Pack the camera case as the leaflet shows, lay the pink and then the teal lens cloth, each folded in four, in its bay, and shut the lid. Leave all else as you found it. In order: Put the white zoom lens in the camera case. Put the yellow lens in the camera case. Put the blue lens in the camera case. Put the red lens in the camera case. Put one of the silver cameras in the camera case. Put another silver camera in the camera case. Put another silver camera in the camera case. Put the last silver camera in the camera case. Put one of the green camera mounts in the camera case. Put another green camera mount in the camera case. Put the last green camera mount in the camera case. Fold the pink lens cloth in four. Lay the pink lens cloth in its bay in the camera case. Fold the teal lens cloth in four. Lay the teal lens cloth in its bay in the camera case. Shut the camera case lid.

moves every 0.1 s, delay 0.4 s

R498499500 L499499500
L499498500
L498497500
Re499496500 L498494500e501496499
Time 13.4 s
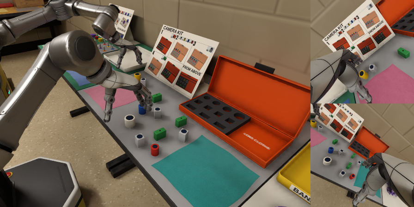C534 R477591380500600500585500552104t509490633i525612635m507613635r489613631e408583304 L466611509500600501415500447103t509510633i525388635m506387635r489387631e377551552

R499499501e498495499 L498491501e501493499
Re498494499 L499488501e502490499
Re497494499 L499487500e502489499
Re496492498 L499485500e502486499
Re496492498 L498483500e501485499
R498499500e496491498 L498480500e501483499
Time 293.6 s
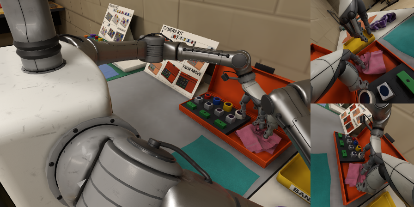C534 R588617387500600501515499599016t515528634i516573635m507547579r489544571e579591277 L593630420501600500440501580054t514476634i526423635m506390635r489457571e494572457

R499498502500510500500 L498497500
R499498502500510500500 L498497500500499500500
R499498501500510500500 L498496500
R499497501500510500500 L498496500
R499497501499510499500 L498496500
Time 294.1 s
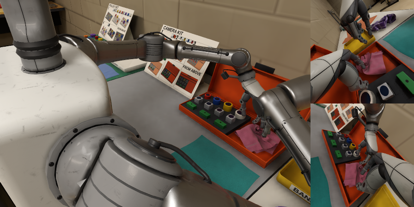C534 R589617388500600501533499594016t515528634i516573635m507547579r489544571e579593279 L593628420501600500440501580054t514476634i526423635m506390635r489457571e494571458

R499498502499510499500 L497497500
R499498502500510500500 L497497501
R499498502500510500500 L498497501
R499497502500510499500
R499498502500510499500 L498498499500499500500
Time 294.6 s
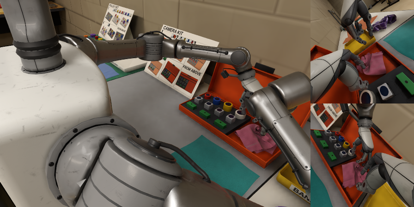C534 R589616389500600500552500586016t515528634i516573635m507547579r489544571e578595283 L592627420501600500439501579054t514476634i526423635m506390635r489457571e493570459

R499498501500510500500 L498498499
R499498501500509500500 L498497500
R500498501500507500500
R500498501499506500500 L499498500
R499499500499504500500 L499498500
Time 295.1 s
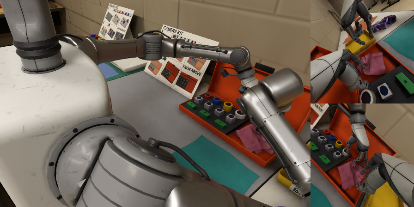C534 R589615390500600501567499574016t515528634i516573635m507547579r489544571e578597287 L592626420501600500439501579054t514476634i526423635m506390635r489457571e493570459

R498499500500503500500
hold
hold
hold
Lt500497500i500495501m500499500
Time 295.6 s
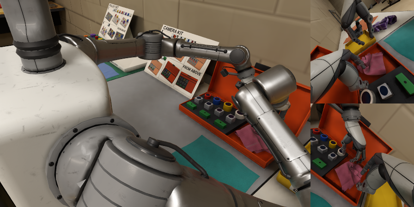C534 R589615390500600500574500567016t515528634i516573635m507547579r489544571e578597290 L592626421501600500439501579054t514476634i526423635m506390635r489457571e493570459

Lt503483500i502478500m500491499r500501507
Lt508455492i503447489m500474495r498491536
Lt513433475i503438475m499458485r494447557
Lt512441470i501452473m498462482r492399533
Lt509462473i500479484m499477485r494404497
Lt503486488i500493492m499490491
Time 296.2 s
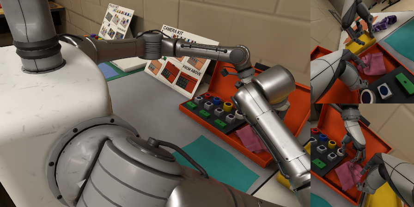C534 R589615390500600501575500566016t515528634i516573635m507547579r489544571e577597290 L592626421501600500439501579054t515471634i526414636m506388635r489458573e493570459

Lt501497497i498502501m500497497r500485488
Lt499507502i493523519m499523515r501506504
Lt497522499i489559530m499575519r503546519
Lt494541490i491580523m501605482r506593499
Lt494544484i498570507m503581451r507591458
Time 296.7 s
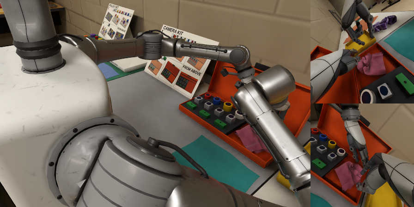C534 R589615390500600501575500566016t515528634i516573635m507547579r489544571e577597290 L592626420501600500439501579037t530397603i529349609m505339615r481352613e493570459

Lt497529481i502537499m502534453r505552443
Lt500509488i501514498
Lt500503497i500504499m500501493
Lt500503498i500508498r500500497
R501500500t500502500i500497500
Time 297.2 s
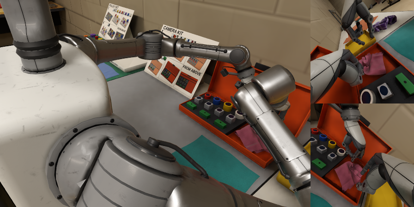C534 R589615390500600501575500566016t515528634i516573635m507547579r489544571e577597290 L592626421501600500439501579000t523440601i517427639m505447603r487444609e493570459

R503502501501500501500t500503499i501496499
R506504501503500502500t501516496i502484495m500500498r500500498
R510506501504500503500t500501500i500499500m500500501r500499500
R513508502505501504500t500504499i501496499m499500500r500500499
R516510503506501505500t501515495i503485495m500500498r500500498
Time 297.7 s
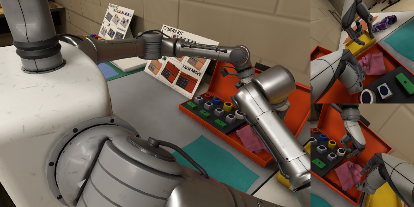C534 R590615390500600501575500566015t515529634i516573635m507547579r489544571e577597290 L592626421501600500439501579000t523452587i518447635m506453580r489457572e493570459

R518512503507501505500t499497501i499503501m500500501r500500501
R519511503508501505500t500505499i500497499m500500499r500500499
R518512503508501505500t498489503i497512503m500500502r500500502
R518512503507501505500i498508502
R518514503507501505500
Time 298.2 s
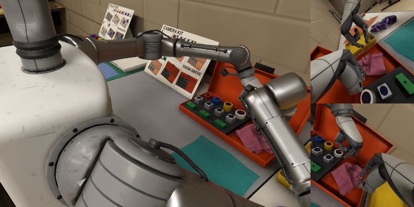C534 R595619392493599508576500565000t517540631i519560632m507547579r489544570e576600287 L592626421501600500439501579000t522452587i519448635m506453580r489457572e493570459

R516517503507501505500
R513520503506501504500
R509521504504501502500e495508502
R504520504502500501500
R501517503501500500500
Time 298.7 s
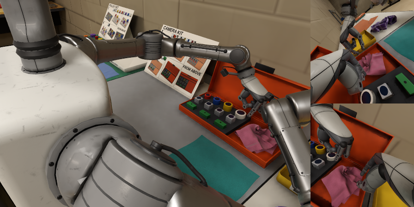C534 R606627394482596521577500564010t516532634i516569635m507547580r489543572e573606284 L592626421501600500439501579000t522452587i519448635m506453580r489457572e493570459

R499514501
R498509501
R498505500
hold
hold
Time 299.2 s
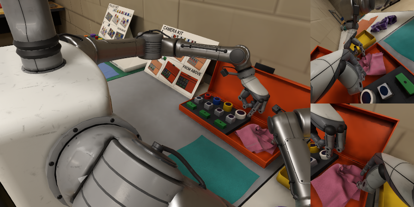C534 R610636396479594526577500564010t515532634i516569635m507547580r489543572e571609284 L592626421501600500439501579000t522452587i519448635m506453580r489457572e493570459

hold
hold
R498499502
R498500503
R498501503500500501500
R498501503
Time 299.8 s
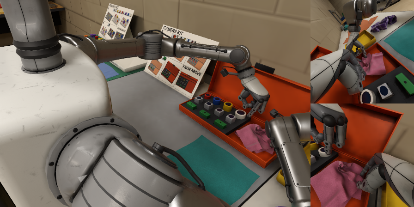C534 R610639396479594526577499564010t515532634i516569635m507547580r489543572e570610284 L592626421501600500439501579000t522452587i519448635m506453580r489457572e493570459

hold
hold
Rt500500501
hold
Ri500499500
